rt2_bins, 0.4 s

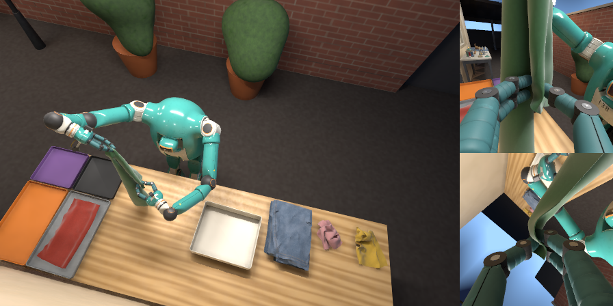R 434 -99 1487, 1 82 -57, -66 -42 -62, 0, tips 0 -4 145, 12 1 147, -12 3 147. L 465 -21 1188, -47 -88 -3, -88 47 0, 11, tips 0 14 145, 12 -13 147, -12 -15 146. Base. Camera 854 498 2483, -48 -7 -87, -24 97 5

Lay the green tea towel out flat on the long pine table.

0 128 128 128 128 128 128 255 128 128 128 128 128 128 128 128 128 128 128 128 128 128 128 255 128 123 128 128 132 127 128 132 128 128 128 128
